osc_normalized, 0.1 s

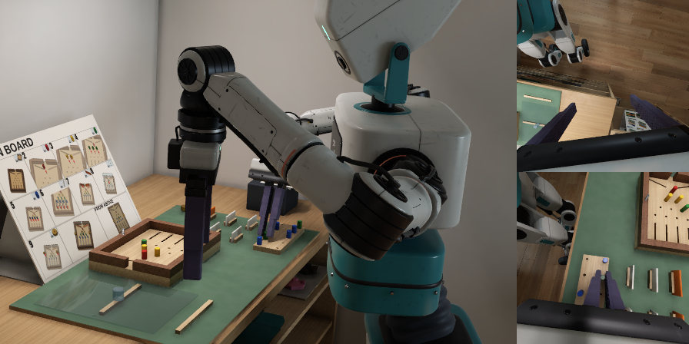R 253 -431 41, 13 36 -92, 94 -35 0, 10. L 359 361 289, 0 0 -100, 0 100 0, 128. Base. Camera 280 1494 733, 0 -96 -27, -100 -2 7

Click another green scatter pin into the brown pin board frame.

[-0.002, -0.002, 0.038, 0.000, 0.000, 0.000, 0.99, 0.000, 0.000, 0.000, 0.000, 0.000, 0.000, -1.00, 0.000, 0.000, 0.000]
